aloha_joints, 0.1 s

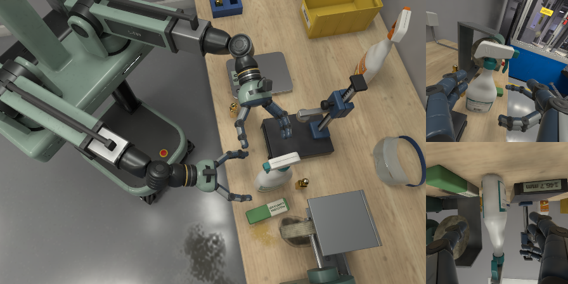R joints -6 85 64 62 -36 -159, 707 27 1011, 72 60 -34, -64 77 0, 107, tips 0 -62 147, 12 62 148, -12 62 148. L joints 12 96 67 68 -55 32, 704 115 1127, 74 -63 -25, -58 -78 23, 103, tips 0 61 146, 12 -59 147, -12 -59 147. Torso joints 625. Camera 762 -163 1814, -22 26 -94, 81 58 -3
[0.203, 1.681, 0.067, 1.179, -0.968, 0.564, 0.82, 0.000, 0.061, 0.146, 0.012, -0.059, 0.147, -0.012, -0.059, 0.147, -0.105, 1.487, 0.064, 1.085, -0.628, -2.784, 0.85, 0.000, -0.062, 0.147, 0.012, 0.062, 0.148, -0.012, 0.062, 0.148, 0.625]

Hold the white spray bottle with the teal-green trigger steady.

[0.164, 1.660, 0.090, 1.182, -0.931, 0.554, 0.76, 0.000, 0.057, 0.146, 0.012, -0.056, 0.147, -0.012, -0.056, 0.147, -0.159, 1.462, 0.104, 1.081, -0.561, -2.772, 0.76, 0.000, -0.057, 0.146, 0.012, 0.057, 0.146, -0.012, 0.057, 0.146, 0.625]
